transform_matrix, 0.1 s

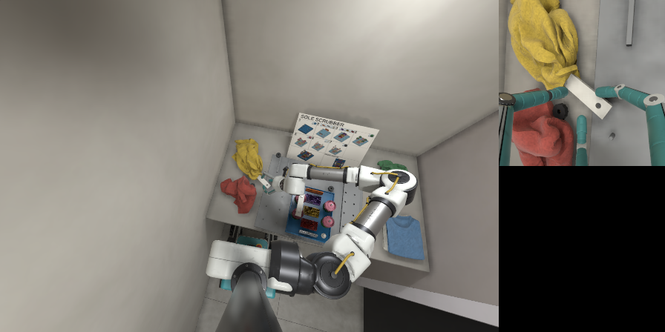R 431 -24 835, 31 43 -85, -50 -69 -53, 45, tips 0 -29 200, 25 15 200, -25 14 200. Base. Camera 44 1 1917, 40 7 -92, 16 -99 0
matrix: 0.811 -0.497 0.309 0.431 -0.585 -0.686 0.433 -0.024 -0.003 -0.532 -0.847 0.835; gripper: 0.045; thumb: 0.000 -0.029 0.200; index: 0.025 0.015 0.200; middle: -0.025 0.014 0.200
base: 0.000 0.000 0.000

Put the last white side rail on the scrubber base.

matrix: 0.801 -0.534 0.271 0.440 -0.599 -0.711 0.368 -0.014 -0.004 -0.457 -0.889 0.825
